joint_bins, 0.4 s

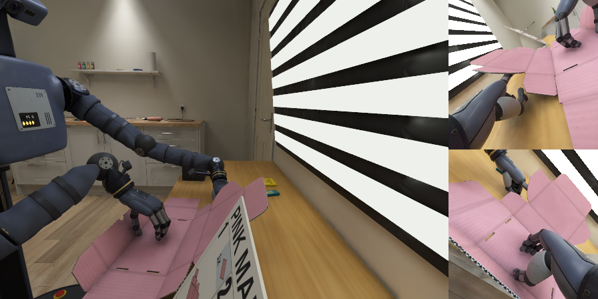R joints 19 21 -47 119 1 -91 48, 453 -75 17, 0 -3 -100, 100 4 0, 40, tips 14 18 124, 20 71 124, 4 76 125, -12 77 122, -27 79 109. L joints 49 8 -27 34 90 -66 -89, 657 52 -9, 10 -42 -90, -22 87 -43, 2, tips 33 -77 95, 30 -148 90, 5 -40 64, -10 -38 59, -22 -38 57. Torso joints 654. Base. Camera 653 -605 376, 1 98 -22, 100 -1 2

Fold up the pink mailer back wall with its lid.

128 128 128 128 128 128 128 115 128 128 128 128 128 128 128 128 128 128 128 128 128 128 128 116 133 132 146 135 113 122 0 128 128 128 119 137 140 128 128 128 128 128 128 128 128 128 128 128 128 128
